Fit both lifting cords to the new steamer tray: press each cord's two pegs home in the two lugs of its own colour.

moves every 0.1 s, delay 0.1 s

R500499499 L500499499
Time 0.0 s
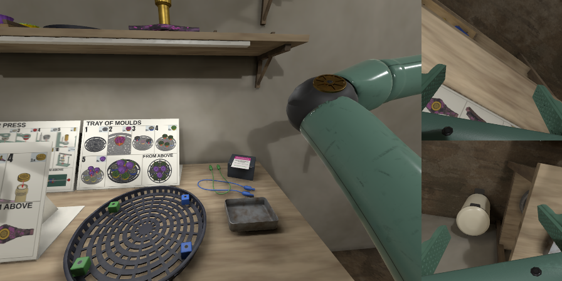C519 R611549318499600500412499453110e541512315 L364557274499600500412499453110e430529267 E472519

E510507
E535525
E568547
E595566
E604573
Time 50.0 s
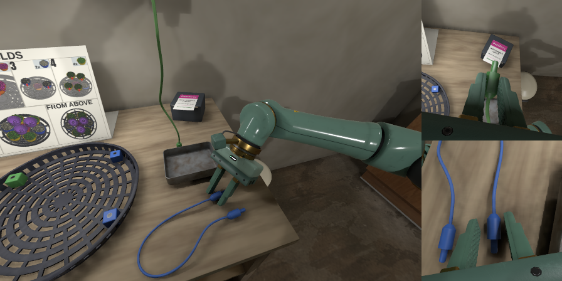C542 R500597301454579460433499574032e589552288 L473491338492576565599499514016e421484277 E505542

R501497500 L500499499
R504490502 L500497501
R508482505501501500500 L500495502500499500500
R511475506501504499500 L500494504500498500500
R512472505501508498500 L501493506501498500500
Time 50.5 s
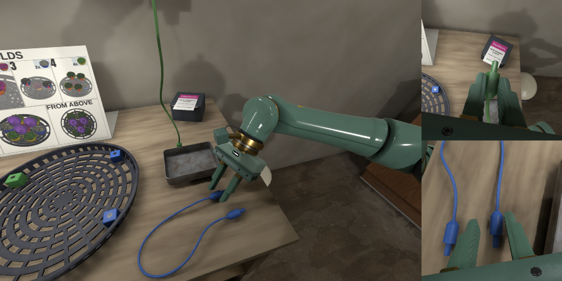C542 R502593302453579460434498575032e591550288 L473490339492576565599499514016e422484276 E505542

R509477503502513498500 L501493506501498500500
R507484501503516497500 L500494505
R506487500502517496500 L500494504500499500500
R507487500502517496500 L500494504500498500500
R507486500502517496500 L501494503
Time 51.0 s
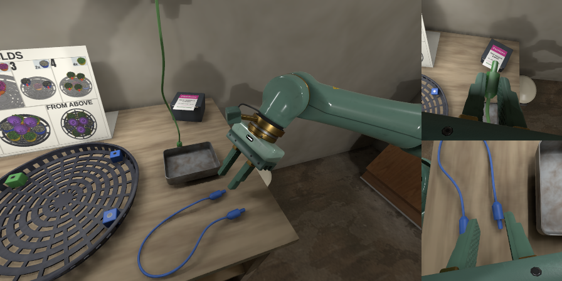C542 R507582304450583475454499589032e598544284 L473487342490576565598499517016e426483276 E505542

R507486500502517495500 L501493503501499500500
R507486500501517495500 L500493504501499500500
R508487499501517495500 L500494504500498500500
R509487499501517495500 L501494504
R509487499500517495500 L500494503500499500500
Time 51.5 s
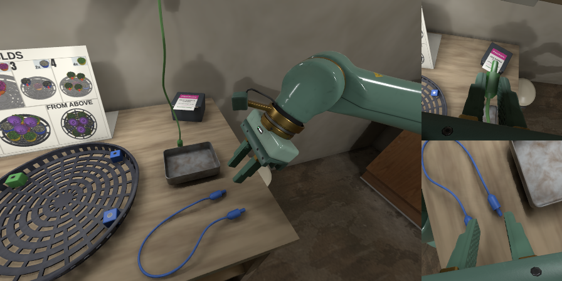C542 R511576304452587492481499598032e604538280 L473484344488575565598499520016e431482276 E505542

R508487498500516496500 L500494503501499500500
R508487498500516496500 L500495503501498500500
R507488498500515496500 L500495503
R506490499499512496500 L500496502500499500500
R505492499499509497500 L500497502500499500500
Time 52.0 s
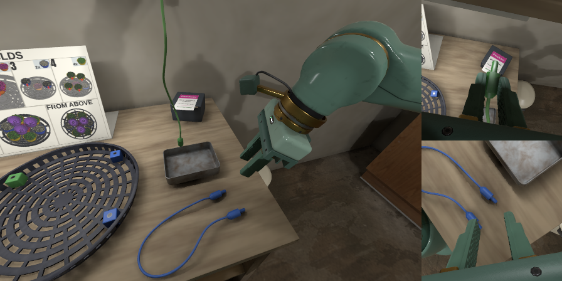C542 R515569304459591506512498599032e606531278 L474482346486575564597499523016e435481276 E505542

R504494499500507498500 L500497501
R502496499500504499500 L501498500
hold
hold
hold
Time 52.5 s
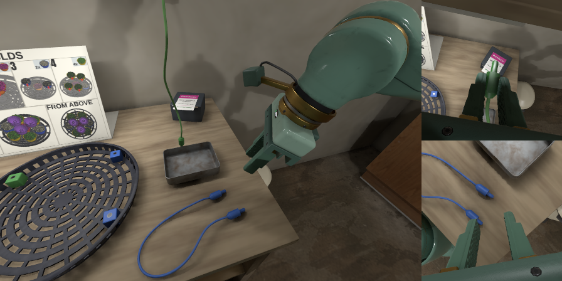C542 R517566304463592511525499597032e606528277 L474481347485575564597499524016e437481275 E505542

R500500499
hold
hold
hold
B499503504
B497510516
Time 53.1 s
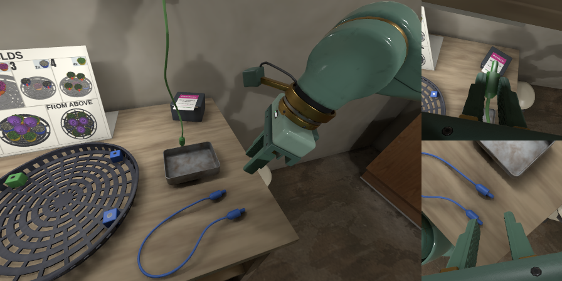C542 R517566304463592511525499597032e606528277 L474481347485575564597499524016e437481275 E505542

B493521532
R496499499500500499500 B489531547
R496499499 L494499498 B486538558
B484541565
B484542566
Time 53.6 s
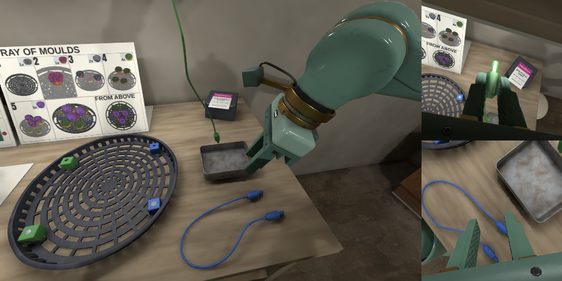C542 R517566304464593511525499597032e606528277 L474481347485575564597499524016e437481275 E505542

B485540562
B488534553
B491526540
B495515523
hold
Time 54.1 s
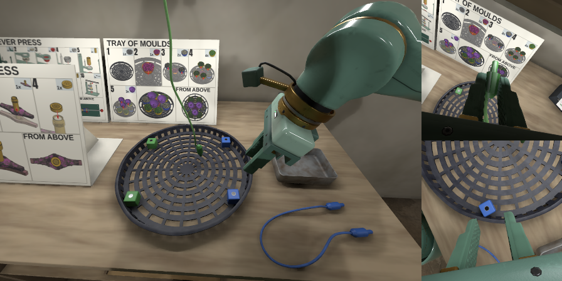C542 R517566304464593511525499597032e607528277 L474481347486575564597498523016e438481275 E505542

hold
hold
R499499499
hold
hold
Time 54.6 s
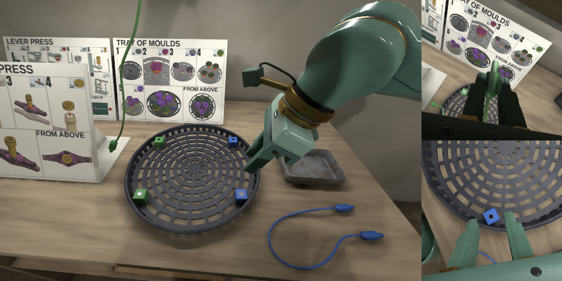C542 R517566304464593511525499597032e606528277 L474481347485575564597499524016e437481275 E505542

L501500499
hold
hold
hold
hold
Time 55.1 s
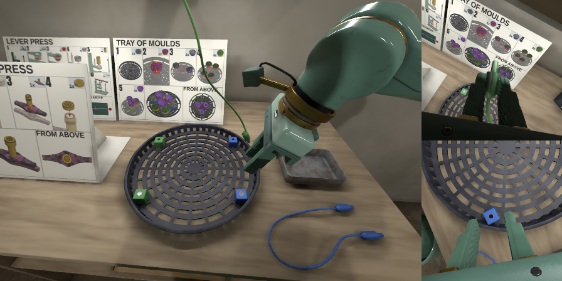C542 R517566304464593511525499597032e606528277 L474481347485575564597499524016e437481275 E505542

hold
hold
hold
hold
hold
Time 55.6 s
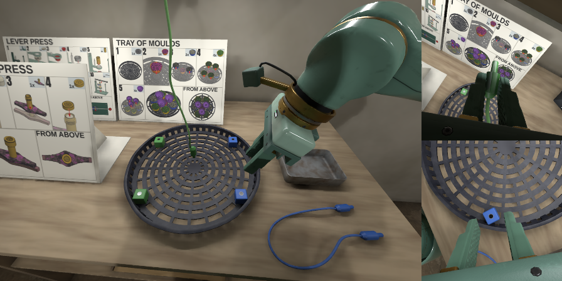C542 R517566304464593511525499597032e606528277 L474481347485575564597499524016e437481275 E505542

hold
hold
hold
hold
hold
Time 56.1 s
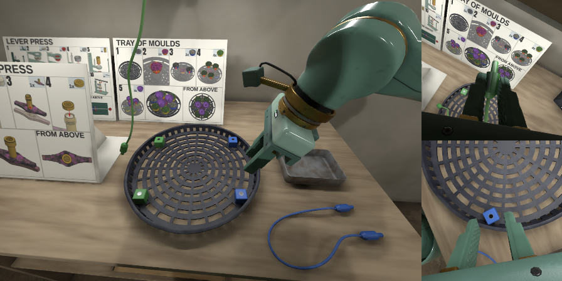C542 R517566304464593511525499597032e606528277 L474481347485575564597499524016e437481275 E505542

hold
hold
hold
hold
hold
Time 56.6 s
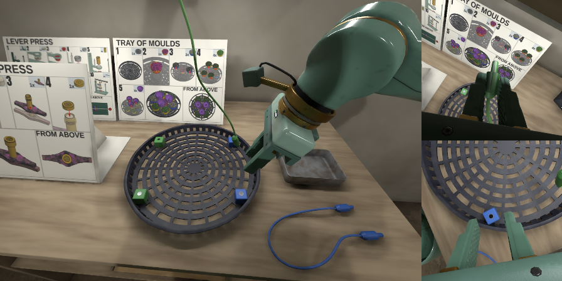C542 R517566304464593511525499597032e606528277 L474481347485575564597499524016e437481275 E505542

hold
hold
hold
hold
hold
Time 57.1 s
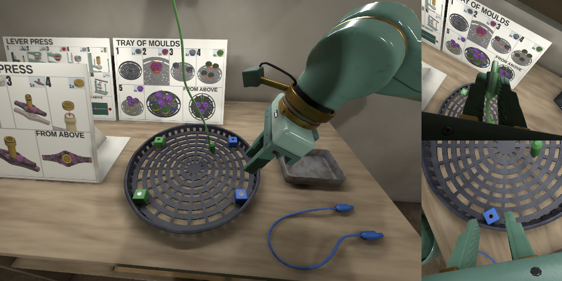C542 R517566304464593511525499597032e606528277 L474481347485575564597499524016e437481275 E505542

hold
hold
hold
hold
hold
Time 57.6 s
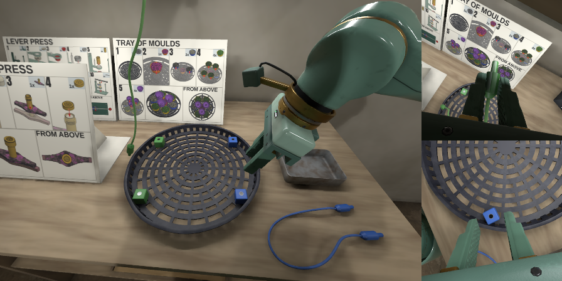C542 R517566304464593511525499597032e606528277 L474481347485575564597499524016e437481275 E505542

hold
hold
hold
hold
hold
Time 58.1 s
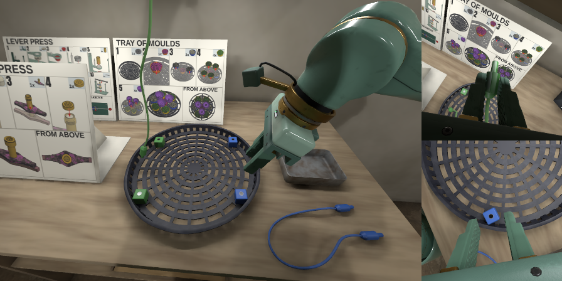C542 R517566304464593511525499597032e606528277 L474481347485575564597499524016e437481275 E505542

hold
hold
hold
hold
hold
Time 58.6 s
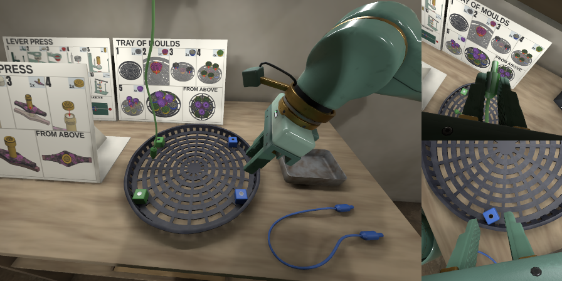C542 R517566304464593511525499597032e606528277 L474481347485575564597499524016e437481275 E505542

hold
hold
hold
hold
hold
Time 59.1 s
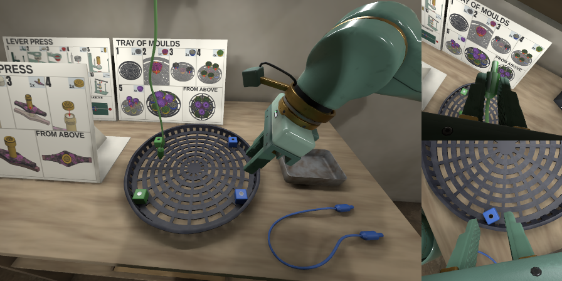C542 R517566304464593511525499597032e606528277 L474481347485575564597499524016e437481275 E505542

hold
hold
hold
hold
hold
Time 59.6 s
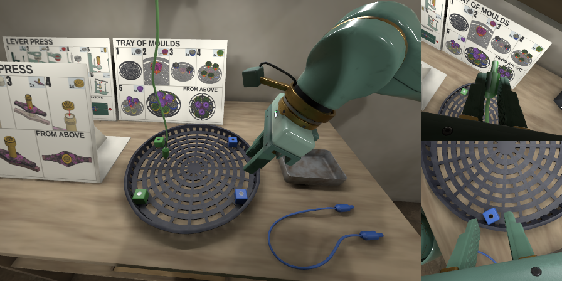C542 R517566304464593511525499597032e606528277 L474481347485575564597499524016e437481275 E505542

hold
hold
hold
hold
hold
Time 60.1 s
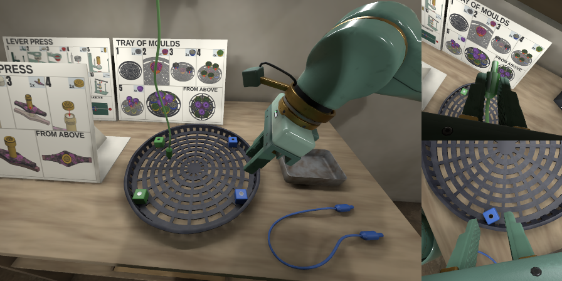C542 R517566304464593511525499597032e606528277 L474481347485575564597499524016e437481275 E505542

hold
hold
hold
hold
hold
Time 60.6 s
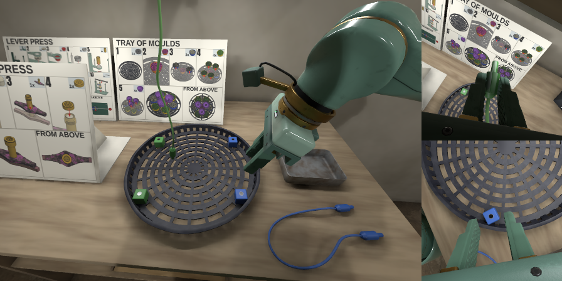C542 R517566304464593511525499597032e606528277 L474481347485575564597499524016e437481275 E505542

hold
hold
hold
hold
hold
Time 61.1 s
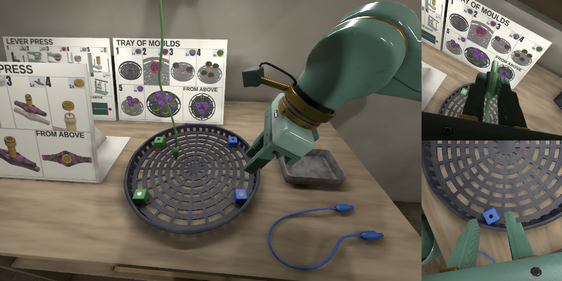C542 R517566304464593511525499597032e606528277 L474481347485575564597499524016e437481275 E505542

hold
hold
hold
hold
hold
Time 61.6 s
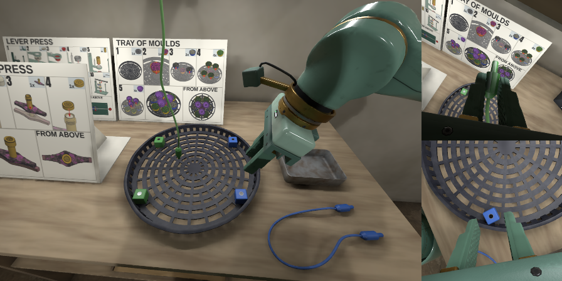C542 R517566304464593511525499597032e606528277 L474481347485575564597499524016e437481275 E505542

hold
hold
hold
hold
hold
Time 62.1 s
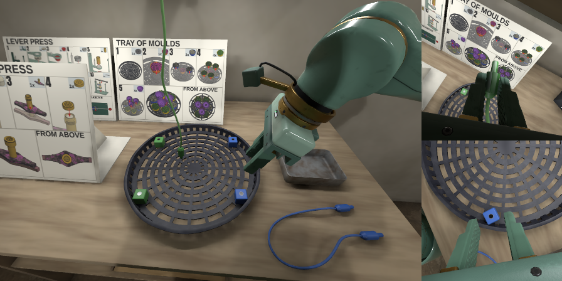C542 R517566304464593511525499597032e606528277 L474481347485575564597499524016e437481275 E505542

hold
hold
hold
hold
hold
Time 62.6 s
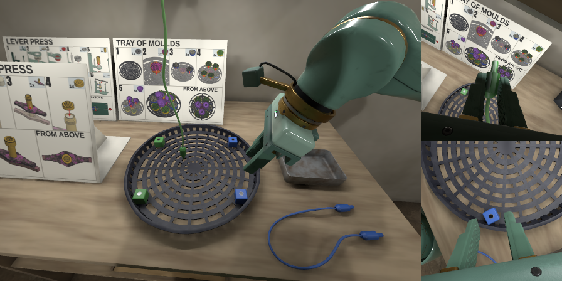C542 R517566304464593511525499597032e606528277 L474481347485575564597499524016e437481275 E505542

hold
hold
hold
hold
hold
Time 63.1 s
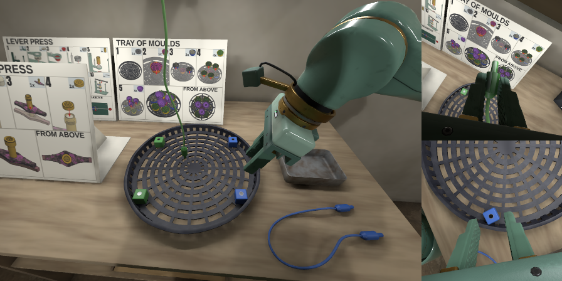C542 R517566304464593511525499597032e606528277 L474481347485575564597499524016e437481275 E505542

hold
hold
hold
hold
R501500500500504500500 L503510498499499500500
